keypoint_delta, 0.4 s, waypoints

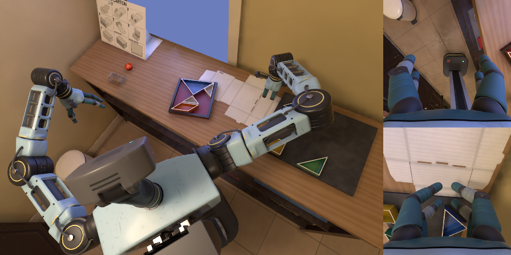R 253 877 558, -1 100 0, 46 0 89, 15, tips 18 -16 131, 19 15 131, -19 16 131, -19 -15 131. L -560 694 433, 0 100 0, 88 0 47, 112, tips 19 66 131, 19 -66 131, -19 -66 131, -19 66 131. Base. Camera 963, -13 90 42, 99 15 0

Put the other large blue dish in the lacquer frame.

R642519407497499498508499502t500500500i500501500m500501500r500499500 L500500500500500500500500500 B500500500
